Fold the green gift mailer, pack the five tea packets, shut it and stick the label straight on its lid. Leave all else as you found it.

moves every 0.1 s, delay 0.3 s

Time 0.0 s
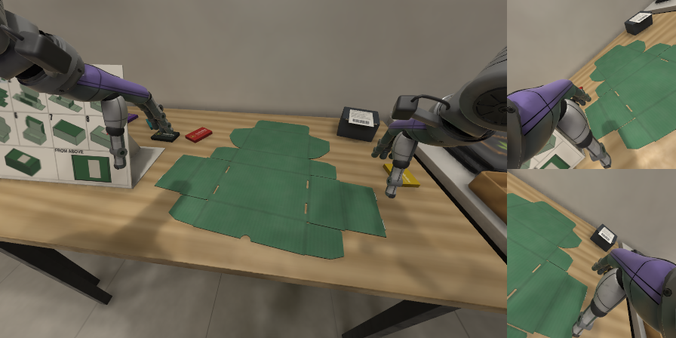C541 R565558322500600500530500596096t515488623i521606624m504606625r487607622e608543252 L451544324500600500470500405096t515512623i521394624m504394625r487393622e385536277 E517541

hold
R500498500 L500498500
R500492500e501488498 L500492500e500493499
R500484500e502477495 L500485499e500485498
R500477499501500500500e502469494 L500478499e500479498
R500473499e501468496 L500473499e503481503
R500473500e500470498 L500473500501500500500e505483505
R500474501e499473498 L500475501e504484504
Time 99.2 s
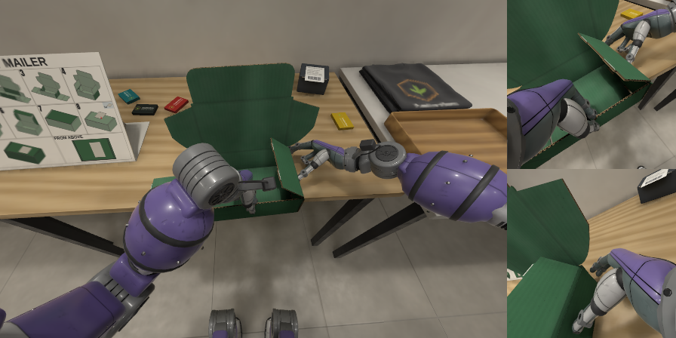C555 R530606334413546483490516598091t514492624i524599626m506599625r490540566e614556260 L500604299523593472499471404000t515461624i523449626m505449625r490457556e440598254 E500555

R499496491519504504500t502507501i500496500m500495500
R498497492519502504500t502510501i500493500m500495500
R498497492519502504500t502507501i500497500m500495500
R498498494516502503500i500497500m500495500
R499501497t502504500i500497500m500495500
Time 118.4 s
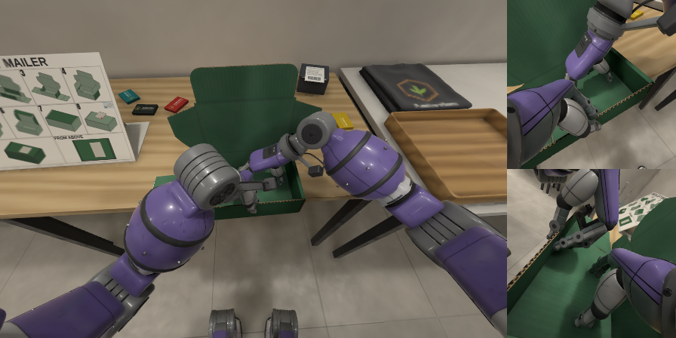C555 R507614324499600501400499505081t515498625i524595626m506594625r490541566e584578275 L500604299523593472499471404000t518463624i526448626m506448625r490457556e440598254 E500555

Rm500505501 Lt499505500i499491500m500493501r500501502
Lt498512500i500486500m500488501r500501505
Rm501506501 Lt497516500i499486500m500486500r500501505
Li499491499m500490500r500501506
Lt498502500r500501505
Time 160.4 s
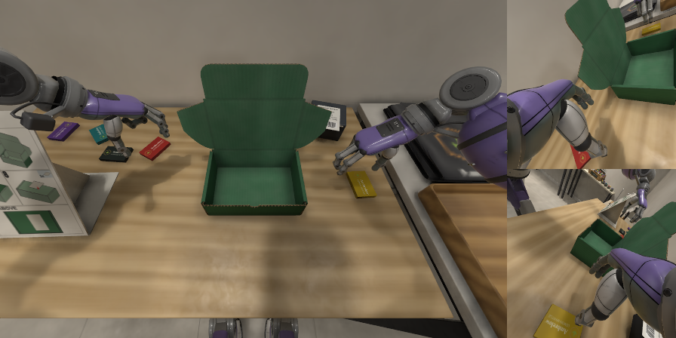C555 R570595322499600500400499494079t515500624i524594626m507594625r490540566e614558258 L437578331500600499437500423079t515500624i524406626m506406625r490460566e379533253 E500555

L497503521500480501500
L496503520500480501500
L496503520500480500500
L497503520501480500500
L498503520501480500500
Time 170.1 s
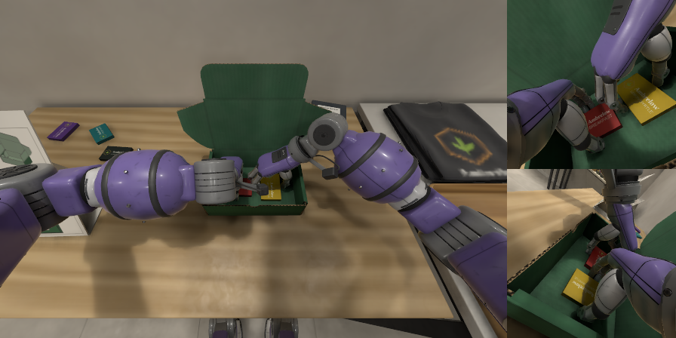C555 R513614320500600500400500499061t515508625i523584625m506584625r490542557e588577272 L489614320501600500501500400060t514491624i524416625m506417625r490458557e413563284 E500555

Rr500499504 Lt500499500i500502500r500500504
Rr500499503
Lm500499500
hold
R500497500 L500498500m499500500
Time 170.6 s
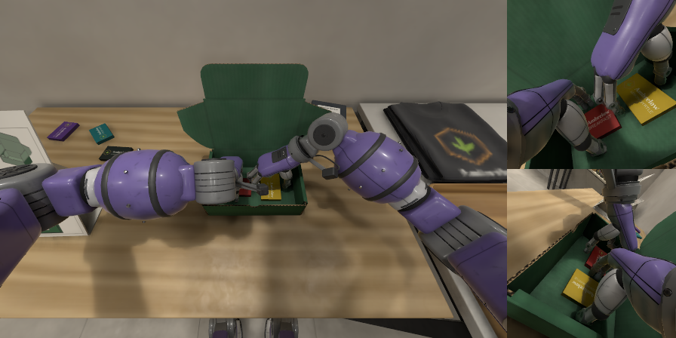C555 R513614320500600500400500499069t515505624i523588625m506588625r490540565e588577272 L489614320501600500501500400071t515496625i524411625m506408625r490460565e413563284 E500555

R500479500 L500479500m500501500
R501459500 L499457500m500502500
R501449500 L499445500m500503500e499476513
R500451498 L498446499m500502500e500473514
R499452494 L491448497500504501500
R497451489t500499500i500502500m500502500 L481450494500509501500
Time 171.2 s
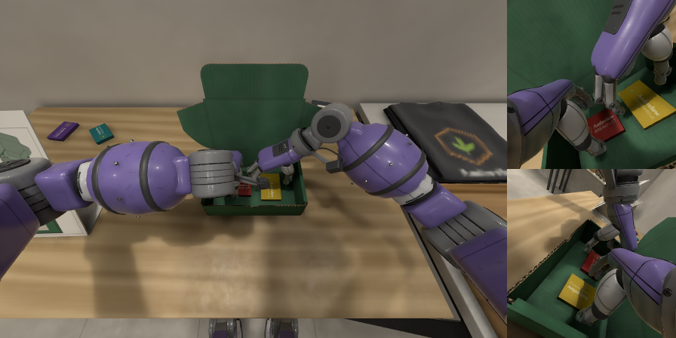C555 R513605320500600501400500499069t515505624i523588625m506588625r490540566e589575274 L488605320501600500501500400070t515495625i524411625m506409625r490460566e413560286 E500555

R496451485 L472455492500512500500
R494451482t500498500i500503500m500503500 L467457491500514500500
R495454482 L466459493499514500500
R496454483t500498500i500502500m500502500 L465457495499514500500
R497453482t500498500 L464458492500515500500e464469460
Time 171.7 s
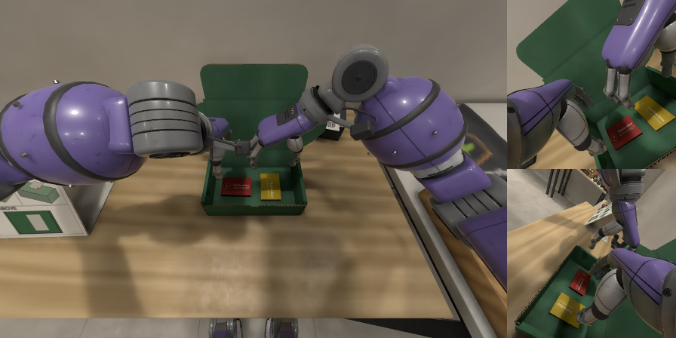C555 R512579316500600501400500499071t515504624i523590625m506590625r490540566e589566282 L481579318500600500490500401069t515495625i524411625m506411625r490460566e404546286 E500555

R497452481t500498500i500502500m500502500 L464459488500515500500e467471456
R497452481i500501500 L465461486500514500500
R497451481t500498500i500502500m500502500e493465518 L466460485499513500500
R497452482e499456515 L466460485499514500500
R498457484e500458511 L467461487499514500500
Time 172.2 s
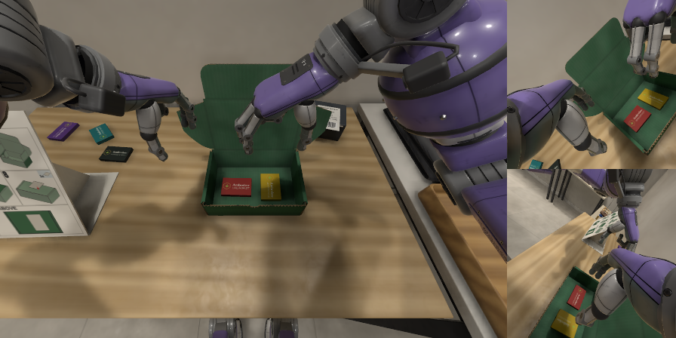C555 R510555306500600501400500500076t515501625i524592625m506592625r490540566e586555291 L463557313500600500464500407069t515495625i524411625m506411625r490460566e385531268 E500555

R499472490499500500500 L466459489500514500500
L467461490500513500500
L478475494499509500500
hold
hold
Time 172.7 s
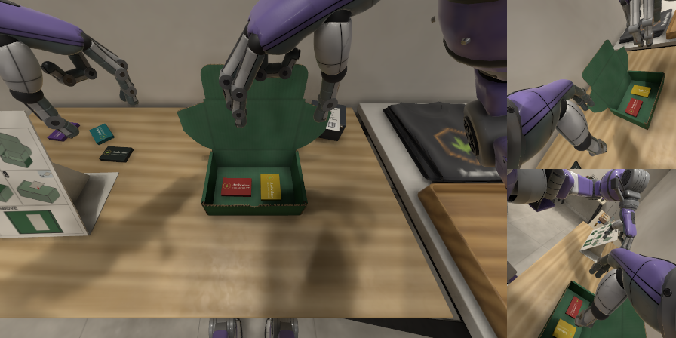C555 R509533298500600501400500500080t515499624i524594626m506594625r490540566e585537298 L446536306500600501442500418069t515495625i524411625m506411625r490460566e377523248 E500555

R500500500
hold
L500500500
hold
R499500500
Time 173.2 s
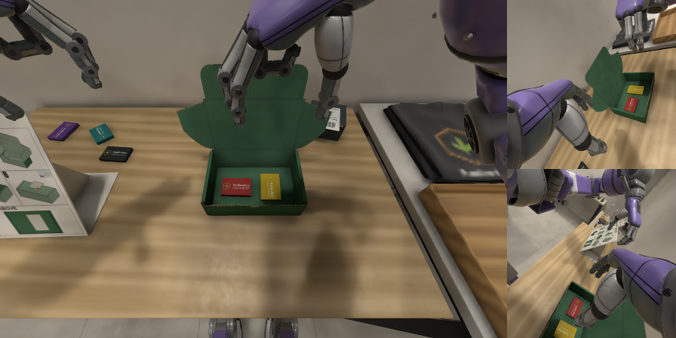C555 R509533298500600500400500499080t515499624i524594626m506594625r490540566e584537298 L440530304500600500436500423069t515495625i524411625m506411625r490460566e376522246 E500555

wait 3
E502500
E518496
E547489
E582480
E611474
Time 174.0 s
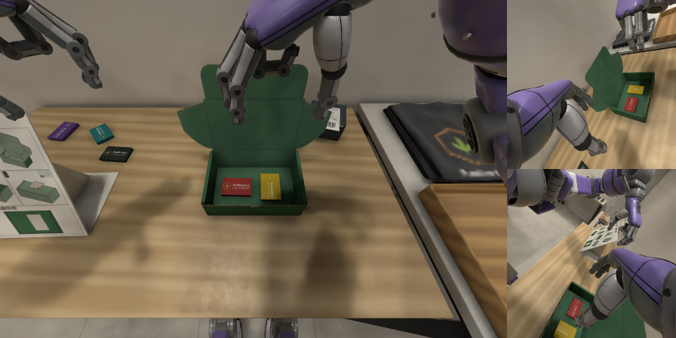C555 R509533298500600500400500500080t515499624i524594626m506594625r490540566e584536297 L441530304500600500436500423069t515495625i524411625m506411625r490460566e376522247 E500555

E623471
E617472
E593478
E558486
hold
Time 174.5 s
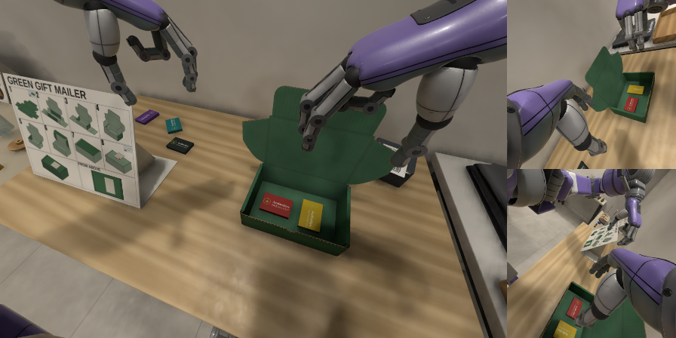C549 R532534288500600500408500539080t515499624i524594626m506594625r490540566e602538259 L472532321500600500411500454069t515495625i524411625m506411625r490460566e391523292 E523550

hold
hold
hold
hold
hold
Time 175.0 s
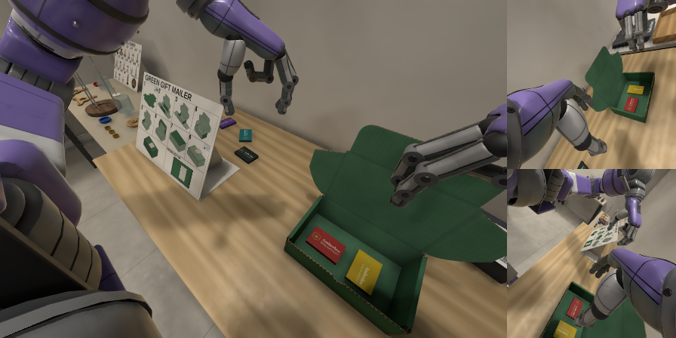C545 R548535274500600500425500566080t515499624i524594626m506594625r490540566e605539224 L502533324500600500401500485069t515495625i524411625m506411625r490460566e415525324 E542545

E497500
E481502
E453505
E418509
E386513
E364516
E352517
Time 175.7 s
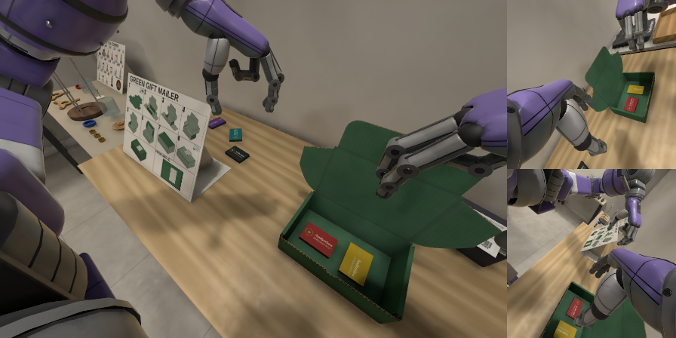C546 R544535279500600500419500559080t515499624i524594626m506594625r490540566e605539234 L493533324500600500403500476069t515495625i524411625m506411625r490460566e407524315 E536546

E356516
E374514
E402511
E438507
hold
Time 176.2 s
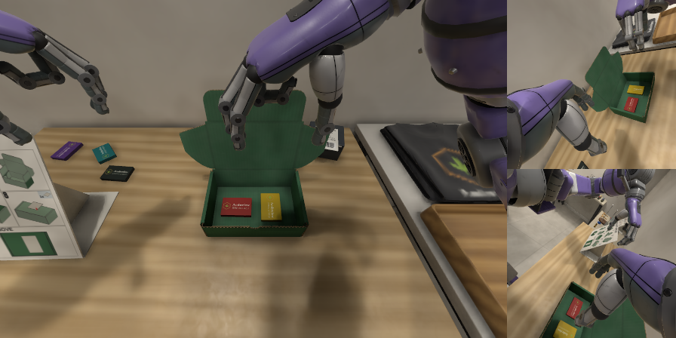C550 R504534297500600500400500492080t515499624i524594626m506594625r490540566e580538302 L436531298500600500442500419069t515495625i524411625m506411625r490460566e376523236 E496550

hold
hold
hold
hold
hold
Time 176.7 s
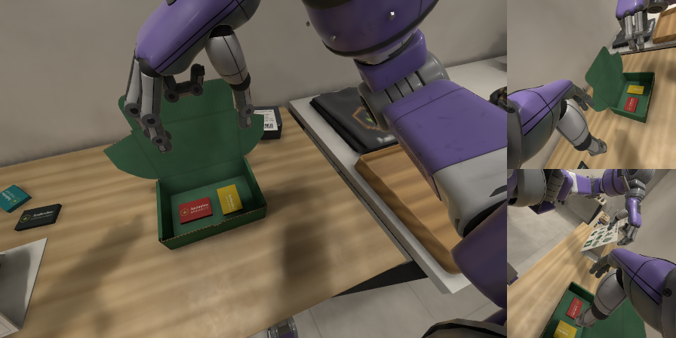C552 R486533296500600500406500465080t515499624i524594626m506594625r490540566e558537322 L420531278500600500466500406069t515495625i524411625m506411625r490460566e380523202 E480552

hold
B500501500
B500504499
B500507499
B501509498
B501512498
B502515497
B502518496
B502520496
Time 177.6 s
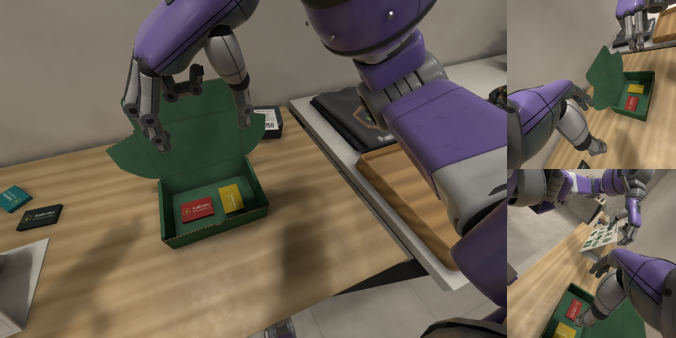C552 R486533296500600500406500465080t515499624i524594626m506594625r490540566e557537322 L420531278500600500466500406069t515495625i524411625m506411625r490460566e380523202 E480552

R500500500 B502522496
B502525495
B502527494
B503530494
B503531494
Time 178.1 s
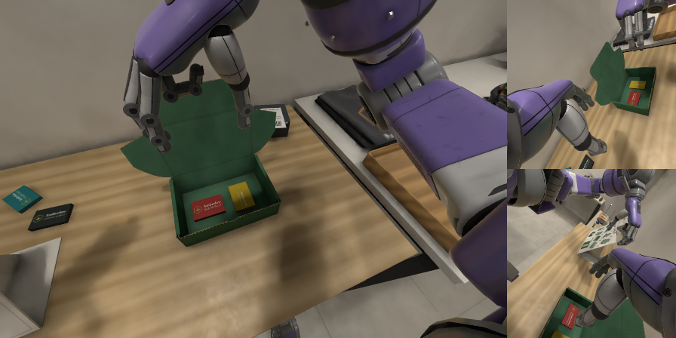C552 R486533296500600500406500465080t515499624i524594626m506594625r490540566e558537322 L420531278500600500466500406069t515495625i524411625m506411625r490460566e380523202 E480552

B503533493
B503535493
B503537493
B504538493
B504540492
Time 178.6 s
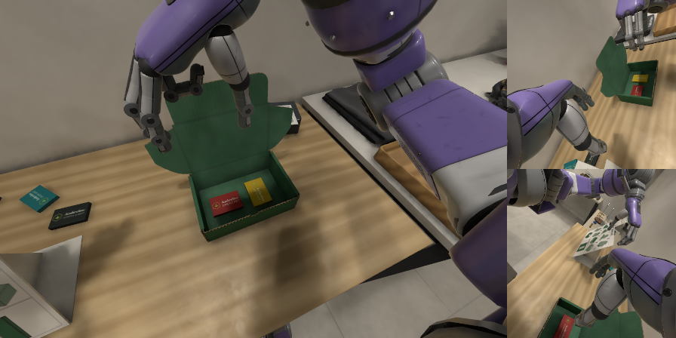C552 R487533296500600500406500465080t515499624i524594626m506594625r490540566e558537322 L420531278500600500466500406069t515495625i524411625m506411625r490460566e380523202 E480552

B504539492
B504540492
B504541492
B504542491
B504543491
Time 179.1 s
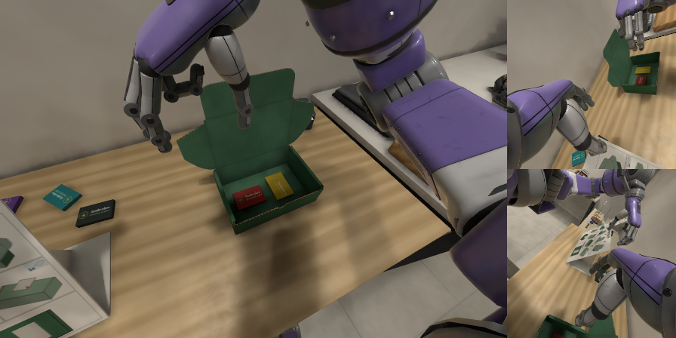C552 R487533296500600500406500465080t515499624i524594626m506594625r490540566e558537322 L420531278500600500466500406069t515495625i524411625m506411625r490460566e380523202 E480552

B504542492
B504542492
B504541492
B504541491
B504539492
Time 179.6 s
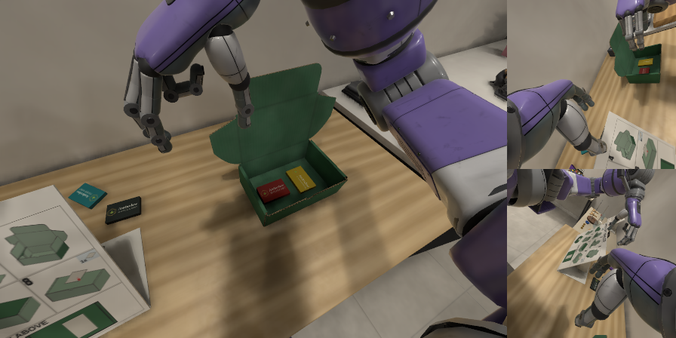C552 R487533296500600500406500465080t515499624i524594626m506594625r490540566e558537322 L420531278500600500466500406069t515495625i524411625m506411625r490460566e380523202 E480552

B504539492
B503538493
B503536493
B503535493
B503534493
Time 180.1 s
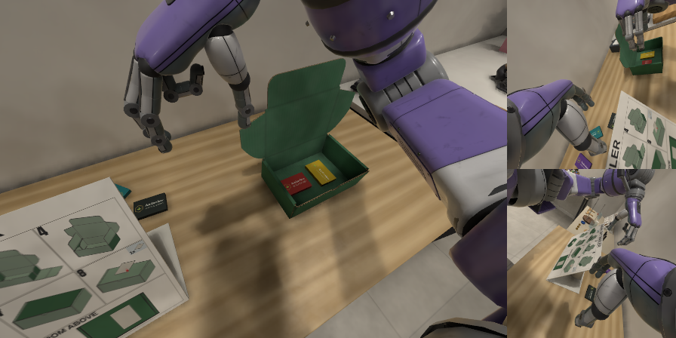C552 R487533296500600500406500465080t515499624i524594626m506594625r490540566e558537322 L420531278500600500466500406069t515495625i524411625m506411625r490460566e380523202 E480552

B503532493
B503529494
B503527495
B502525495
B502523495
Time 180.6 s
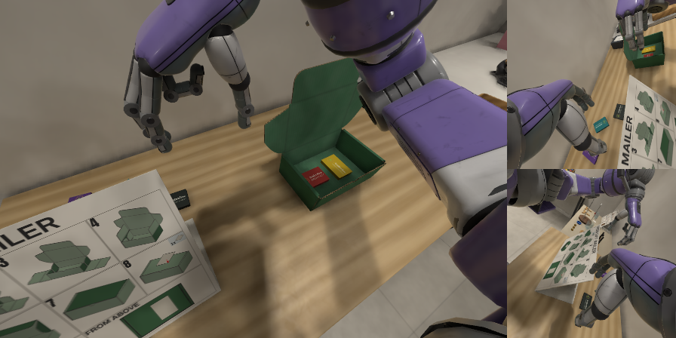C552 R487533296500600500406500465080t515499624i524594626m506594625r490540566e557537321 L420531278500600500466500406069t515495625i524411625m506411625r490460566e379523202 E480552

B502521496
B502518497
B501515497
B501512497
B501510498
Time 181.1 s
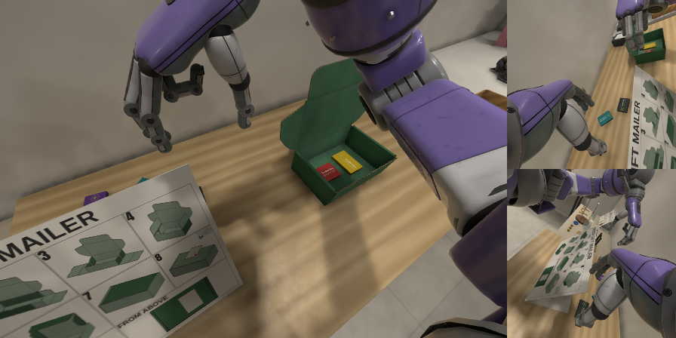C552 R487533296500600500406500465080t515499624i524594626m506594625r490540566e557537322 L420531278500600500466500406069t515495625i524411625m506411625r490460566e380523202 E480552

B501507499
B500504499
hold
hold
hold
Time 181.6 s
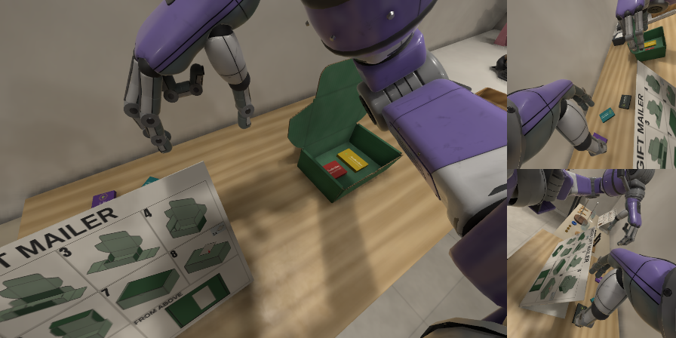C552 R487533296500600500406500465080t515499624i524594626m506594625r490540566e558537322 L420531278500600500466500406069t515495625i524411625m506411625r490460566e380523202 E480552

hold
R500506520500496501500t500498500i500502500m500502500
R500513539499493503500t500497500i500503500m500503500
R497523544499491503500t500494500i500506500m500506500
R493531537499490503500t500497500i500502500m500503500
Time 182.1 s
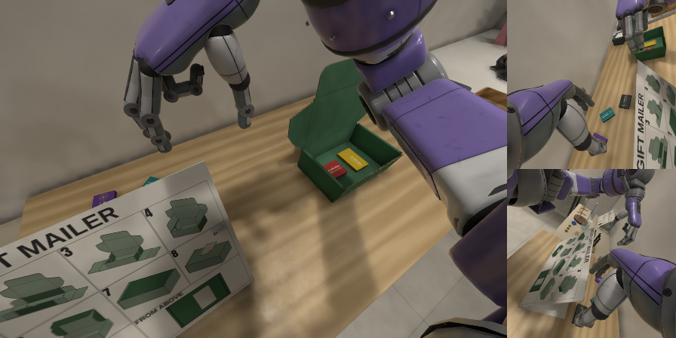C552 R487533296500600500406500465080t515499624i524594626m506594625r490540566e558537322 L420531278500600500466500406069t515495625i524411625m506411625r490460566e380523202 E480552

R489540527500490502500t501494499i500504500m500506500
R487545518500492502500t500497500m500503500
R486548509500495501500t500494499i500506499m500507500
R484550503500498501500i500504499
R483549498
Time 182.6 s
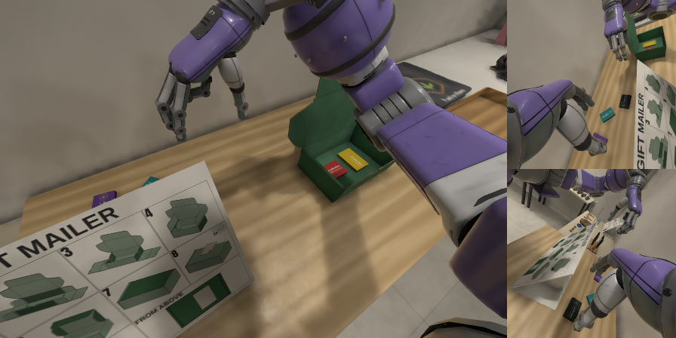C552 R484546314495600497413495451091t515494624i524599626m506600625r490540566e559548319 L420531278500600500466500406069t515495625i524411625m506411625r490460566e380523202 E480552

R482549495501501500500
R482549494501503499500
R481547494501505499500
R479546497501506498500
R476545500501506498500
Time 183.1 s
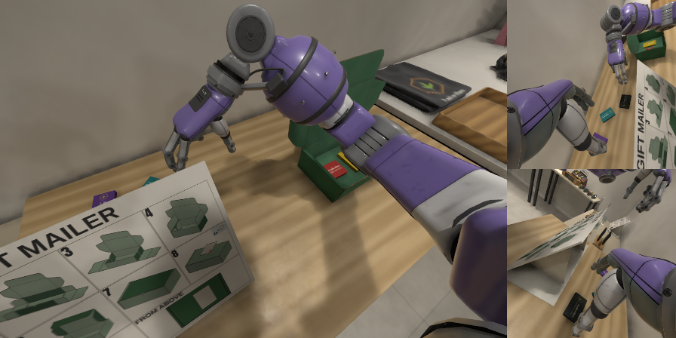C552 R475572315495600497415494447096t515488623i524605624m506606625r490540566e557562314 L420531278500600500466500406069t515495625i524411625m506411625r490460566e380523202 E480552

R474540511502505497500
R475534519502504497500
R483520517
hold
hold
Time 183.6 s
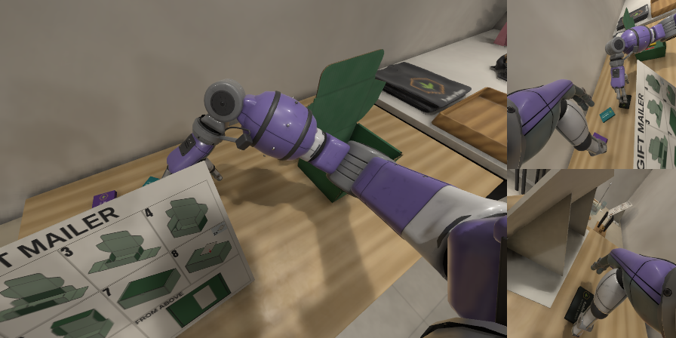C552 R464596315499600499411498455096t515488623i524605624m506606625r490540566e551571309 L420531278500600500466500406069t515495625i524411625m506411625r490460566e380523202 E480552

hold
R500500500
hold
hold
R500500501
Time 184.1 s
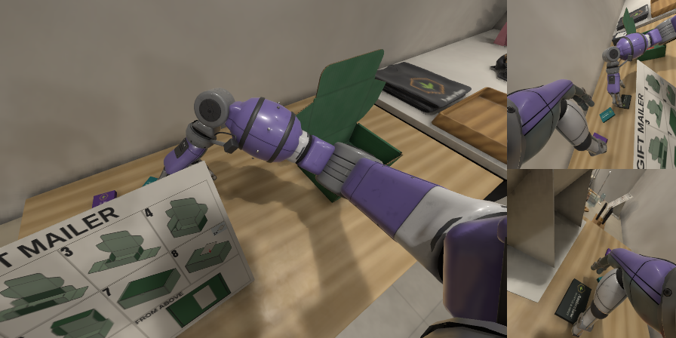C552 R460601320500600500410500457096t515488623i524605624m506606625r490540566e547571309 L420531278500600500466500406069t515495625i524411625m506411625r490460566e380523202 E480552

hold
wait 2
R497516498
R495532497
R496536498
R499526501
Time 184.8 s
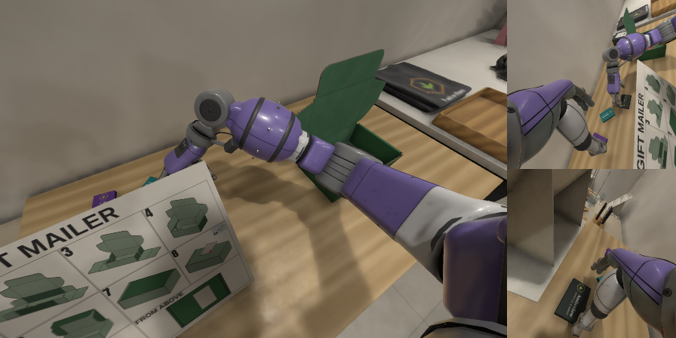C552 R460601320500600500410500457096t515488623i524605624m506606625r490540566e547571309 L420531278500600500466500406069t515495625i524411625m506411625r490460566e380523202 E480552

R500517501
R500510500
R500504499
hold
R500501500
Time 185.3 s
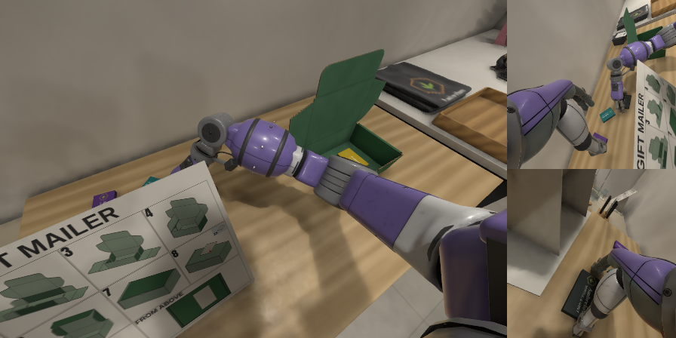C552 R458615319500600500410500457096t515488623i524605624m506606625r490540566e546576305 L420531278500600500466500406069t515495625i524411625m506411625r490460566e380523202 E480552

Rt500508502i500497501m500497500
Rt500513501i500492501m500491500
Rt500516501i500488501m500488500
Ri500488500m500488500
Rt501500500i500499500m500493501
Rt501508501i500498501m500499501r500500499
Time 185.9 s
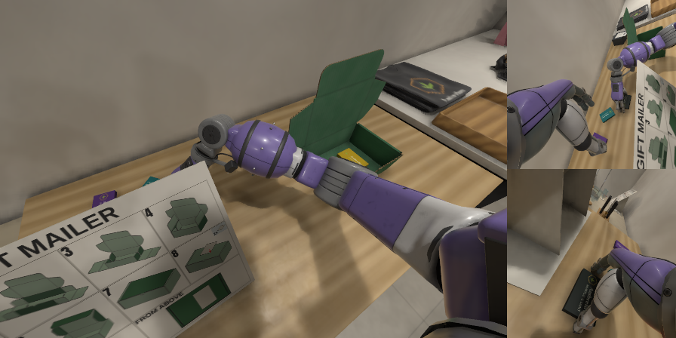C552 R458616319499600500410500457089t515497625i524599626m506603625r490540566e546576305 L420531278500600500466500406069t515495625i524411625m506411625r490460566e380523202 E480552

Rt501518501i499494502m500496501r500500497
Rt500525500i499490502m500493500
R500500500t500522500i499489502m500492500r500500497
R500494500t500522499i499486501m500489500r500500497
R500484500
